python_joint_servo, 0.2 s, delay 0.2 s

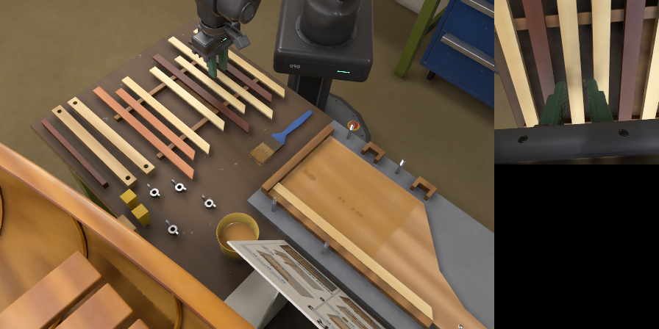R joints 38 29 115 0 35 -92, 285 -257 42, 0 0 -100, 81 -58 0, 24. Torso joints 447. Base. Camera 1040 -97 846, -52 -6 -85, -14 99 2
arm.servo_j([0.657, 0.508, 2.015, -0.006, 0.616, -1.603])
arm.gripper.move(0.024)
torso.move(0.447)
base.move(0.000, 0.000, 0.000)

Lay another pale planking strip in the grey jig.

arm.servo_j([0.653, 0.509, 2.017, -0.007, 0.613, -1.599])
